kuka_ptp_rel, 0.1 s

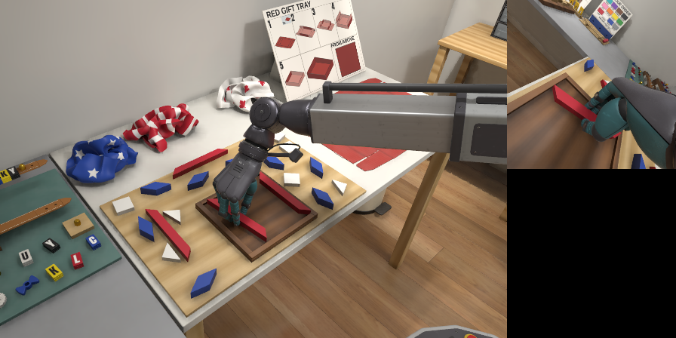R joints -37 76 229 40 -71 -87, 541 516 836, -2 2 -100, -37 93 3, 15, tips 15 31 122, 24 61 123, 6 61 123, -8 28 65, -17 31 57. Torso joints 701. Base. Camera -9 816 1492, 66 -40 -64, -49 -87 4

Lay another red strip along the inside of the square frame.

PTP_REL {A1 -0.12, A2 -0.14, A3 -5.1, A4 -0.14, A5 1.76, A6 2.13}
GRIP(0.7)
SET_thumb({thumb_x -0.5, thumb_y -4.4, thumb_z 2.0})
SET_index({index_x 0.2, index_y 2.7, index_z 0.4})
SET_middle({middle_x 0.2, middle_y 2.8, middle_z 1.0})
